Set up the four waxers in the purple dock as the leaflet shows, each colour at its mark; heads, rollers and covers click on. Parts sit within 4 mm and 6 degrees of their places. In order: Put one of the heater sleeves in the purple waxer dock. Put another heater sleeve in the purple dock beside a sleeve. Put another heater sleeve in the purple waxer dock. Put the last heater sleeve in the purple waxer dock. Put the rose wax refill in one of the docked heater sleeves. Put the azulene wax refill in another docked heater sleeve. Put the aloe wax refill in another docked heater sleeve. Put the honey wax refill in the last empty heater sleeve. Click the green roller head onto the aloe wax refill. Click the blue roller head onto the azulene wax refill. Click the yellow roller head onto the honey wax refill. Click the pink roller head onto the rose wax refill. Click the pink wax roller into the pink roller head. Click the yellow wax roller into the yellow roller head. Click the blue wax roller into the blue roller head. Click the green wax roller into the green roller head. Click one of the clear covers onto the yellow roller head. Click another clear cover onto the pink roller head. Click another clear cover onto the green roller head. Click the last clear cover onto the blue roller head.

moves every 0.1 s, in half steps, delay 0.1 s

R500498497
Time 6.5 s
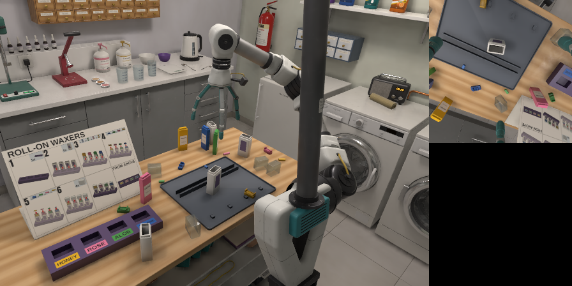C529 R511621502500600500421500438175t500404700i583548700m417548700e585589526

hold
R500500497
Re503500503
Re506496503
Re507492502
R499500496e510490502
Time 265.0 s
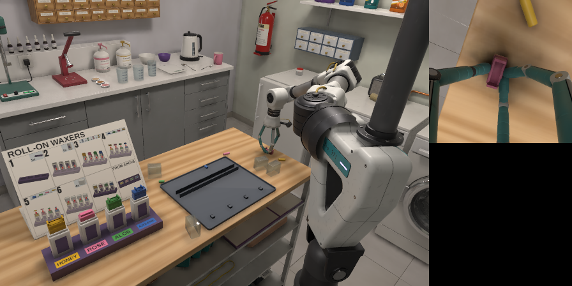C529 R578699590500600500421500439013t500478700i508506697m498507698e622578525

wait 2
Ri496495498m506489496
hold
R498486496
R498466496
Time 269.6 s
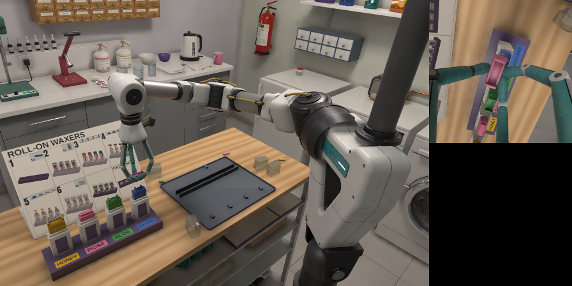C529 R446651453501600501546501411013t500477699i508504697m497506699e509600510

R415496415
R416498414
R419504419
R428514427
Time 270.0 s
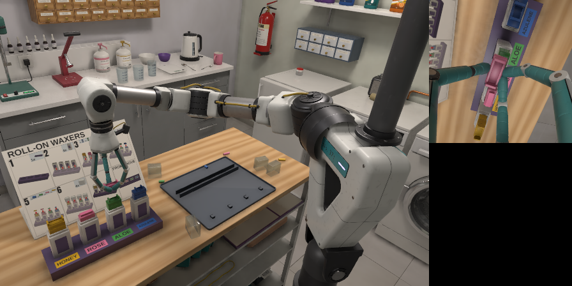C529 R429651438501600501546501411013t500477699i508504697m497506699e495600493

R440524441
R457530458
R470528473
R482522484
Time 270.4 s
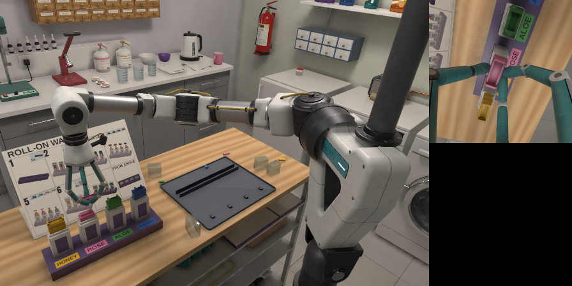C529 R417655427500600501546501411013t500477699i508504697m497506699e487599479

R491514489
R497508494
R500502497
hold
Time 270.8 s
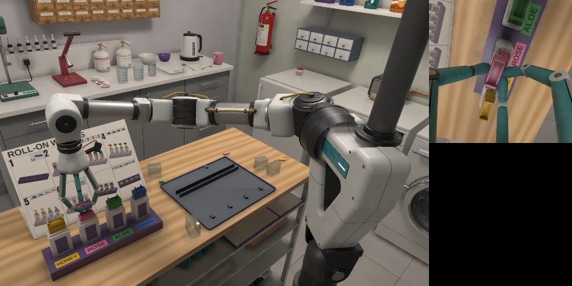C529 R414659425500600501546501411013t500477699i508504697m497506699e486600476

hold
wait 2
R504498498
R508498500
hold
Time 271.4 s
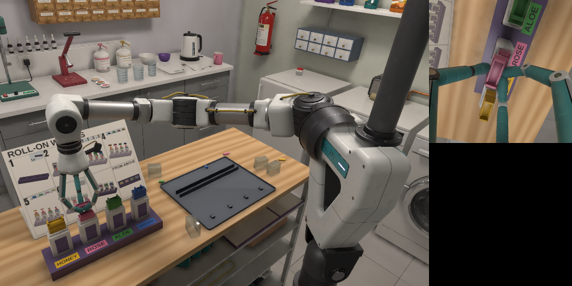C529 R414659425499600501546501411013t500477699i508504697m497506699e486600476

R506496500
hold
hold
R504500496501498501500
R505502494503494500500
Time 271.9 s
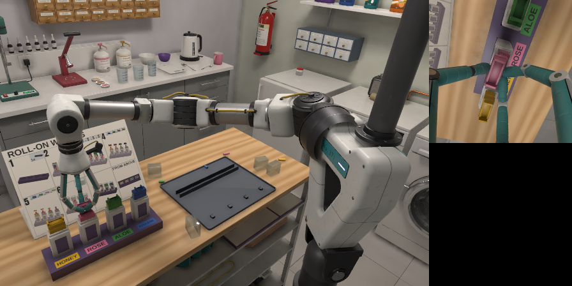C529 R415659425499600501546501411013t500477699i508504697m497506699e486601476

R508506491504492501500
R508506491504492501500
R507506493503494503500
R507504495503496503500
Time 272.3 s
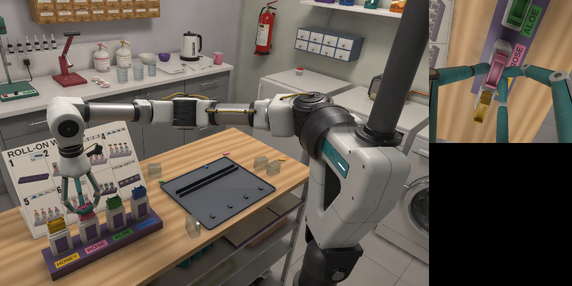C529 R416661424499600504550504413013t500477699i508504697m497506699e486601476

R506502497
hold
R503498497
hold
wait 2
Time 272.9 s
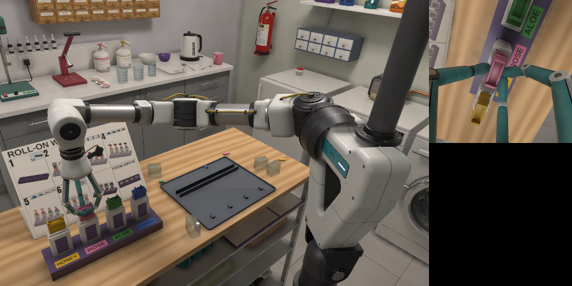C529 R416662424498600505551505414013t500477699i508504697m497506699e486601476

R504496498499500501500
R504498498
hold
R504502498
hold
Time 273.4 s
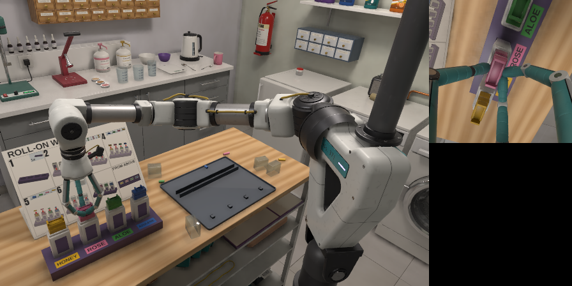C529 R416662424497600504551505414013t500477699i508504697m497506699e487602477

R504502498
hold
R501502499
R501502499
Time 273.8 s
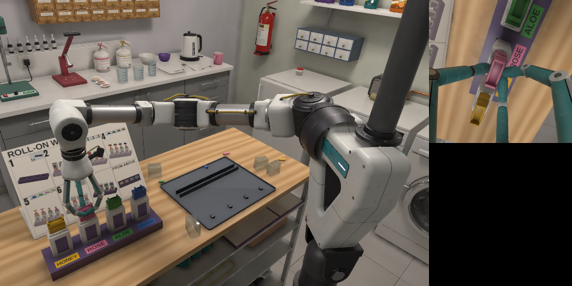C529 R416662424497600504551505414013t500477699i508504697m497506699e487602477

R503504497
hold
R503504497
hold
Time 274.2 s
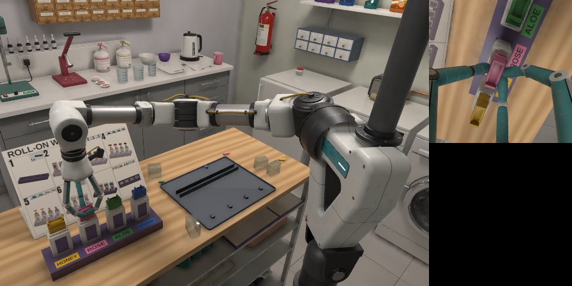C529 R416663424497600504551505414013t500477699i508504697m497506699e487602477

R503504500
R503506500
hold
R501498499t500513497i500495500
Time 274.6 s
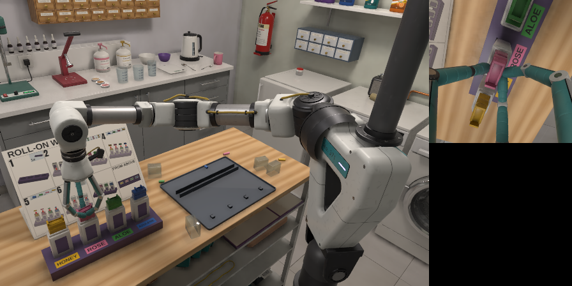C529 R416663424497600504551505414013t500477699i508504696m497506698e487602477

R503496497
hold
hold
hold
hold
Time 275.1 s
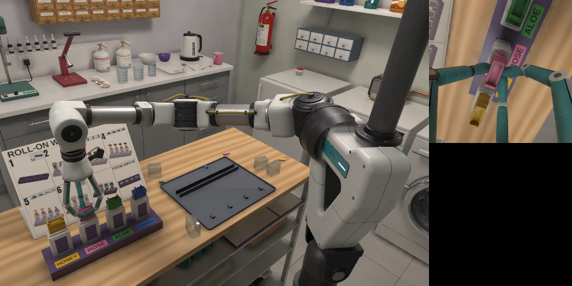C529 R416663424497600504551505414013t500477699i509504697m497505699e487602477

Rt500519494i496493497m505488496
R504498498499500501500t501525492i487487493m515481491
R504498498497500503500t501530489i482484490m521478487
R506498500495500506500
R506498500492500509500t501528490i483484490m519478487
R506498500491500510500i483483490m518478488
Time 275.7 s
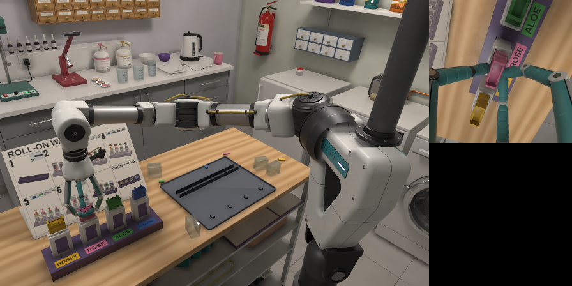C529 R416663424495600502550504414011t500478699i508504696m499505698e488603478

R506498503491500510500
R506498500492500509500
R506498500493500507500
hold
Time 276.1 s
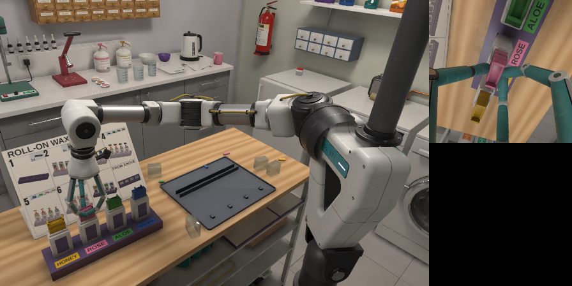C529 R416663424489599497550503414011t500478699i508503696m499505698e491605484

hold
R501498499
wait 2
Rm516478489
hold
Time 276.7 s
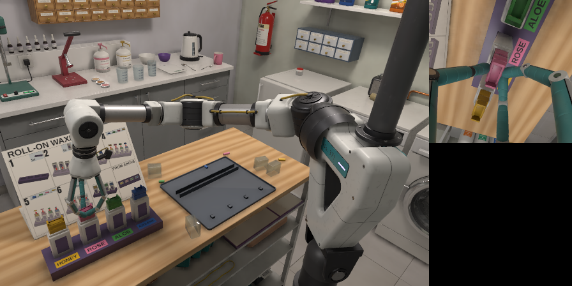C529 R416663424488599495550502414011t500478699i508503696m499505698e491605485

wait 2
R503500497
R503502497i484482491
hold
R503504497
hold
R504506498
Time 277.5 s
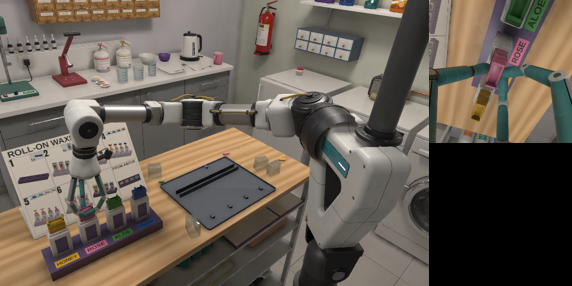C529 R416663424487599495550502413011t500478699i508503696m500505698e491605485

R503508500t501529490m514479489
hold
R501508499i482482490m524482485
R503510497
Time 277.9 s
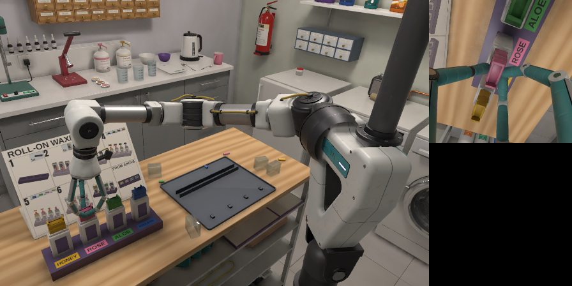C529 R416663424487599495550502413011t500478699i508503696m500505698e491605485

R503510497
R503510497t501528490i477488489
R504512498t501528490
Rt501528490
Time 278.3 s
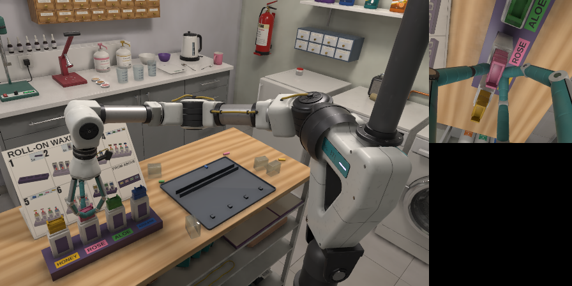C529 R416664424487599495550502413011t500478698i508504696m501506698e491606485

R504512498t501527491
R503510497t501527491i478487489
R503512497t501527491
R501514499
Rt501527491
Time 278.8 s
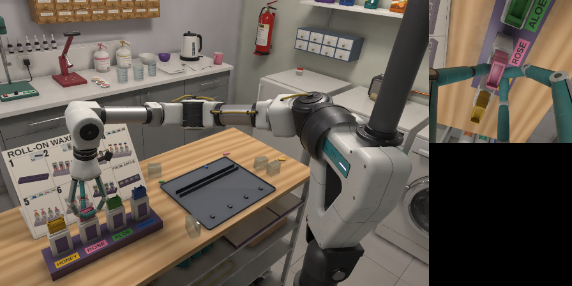C529 R416664424487599495550502413011t500479698i508504696m501506698e492606485

R504516498t501527491
Rt501527491
Rt501527491
Rt501527491
Rt501527491
Rt501527491
Rt501527491
R503512497t501527491
R503510497t501527491
R503506497t501527491
R504504498t501527491
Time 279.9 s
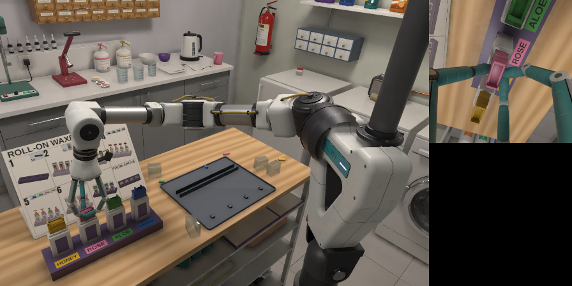C529 R416664424487599495550503413011t500479698i508504696m501506698e492606485

R504502498t501527491
R504500498t501527491
R503498497t501527491
R503496497t501527491
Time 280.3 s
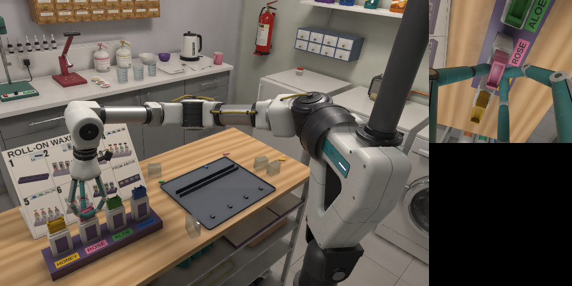C529 R416664424487599495550502413011t500479698i508505696m501506698e492606485

Rt501527491m523480485
Rt501527491
Rt501527491
Rt501527491
Rt501527491
Rt501527491
Rt501527491
Rt501527491
Rt501527491
R503496500t501527491
R501494499t501527491
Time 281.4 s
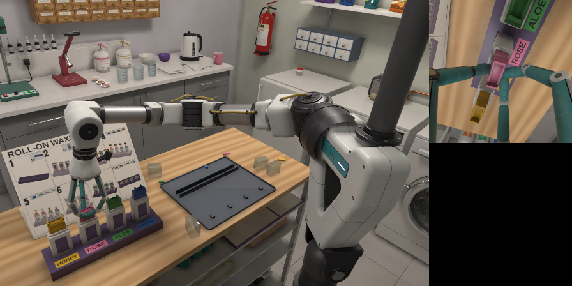C529 R416664424488599495550502413011t500479698i508505696m501506698e491606485

R503490497t501527491
R503490497t501527491
hold
Rt501527491
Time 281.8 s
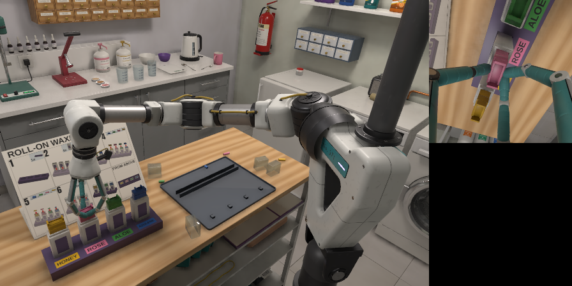C529 R416663424488599495550502414012t500479698i508505696m501506698e491605485

Rt501527491
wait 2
Rt500514496i488493495m512489493
Rt500499500i500500501m500500501
Ri501500500m499500500
Rt500499500i501500500m499500500
Rt500499500i501501499m499500499
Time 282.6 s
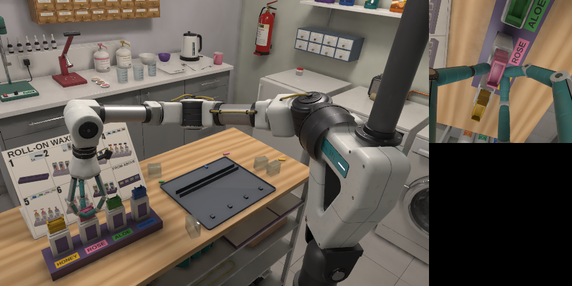C529 R416663424488599495550502414015t500477699i510506697m499508699e491605485

Rt500498499i502501499m498501499
Rt500491500i510505501m486505500
Rt500488501i513507503m478507501
Rt500491501m480506501
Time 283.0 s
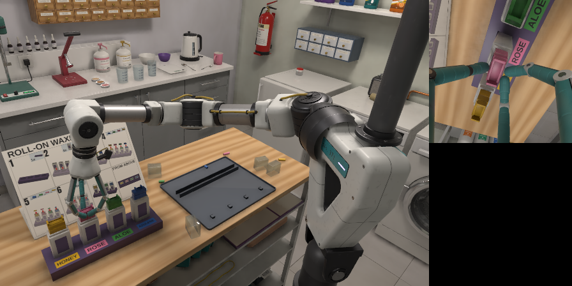C529 R416663424488599495550502414023t500473698i513508697m495510698e491605485

Rt500498501i506504502
Rt500502500i503502500
Rt500504500m499500500
Rt500504500m499499500
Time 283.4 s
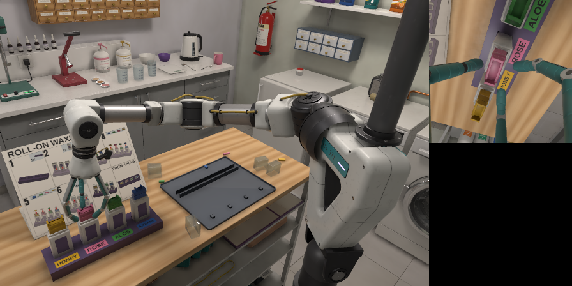C529 R416663424488599495550502414048t500465700i524514700m475516699e491605485

Rt500504500
hold
hold
R503476500
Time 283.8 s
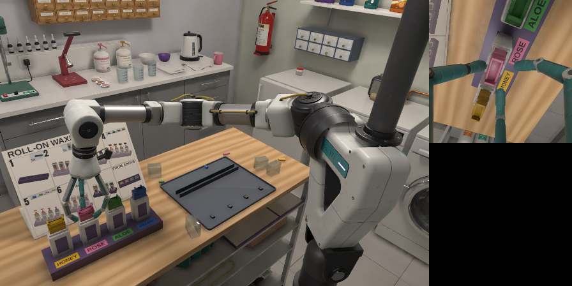C529 R416663424488599495550502414046t500470699i525515699m475515699e491605485

R504454501t500503500i498499500m502499500
R510432509500494500500t500504499i496498499m505497499
R521430522501486499500t500512497i486492496m514492496
R535444539503476497500t500501500i499499500m501499500
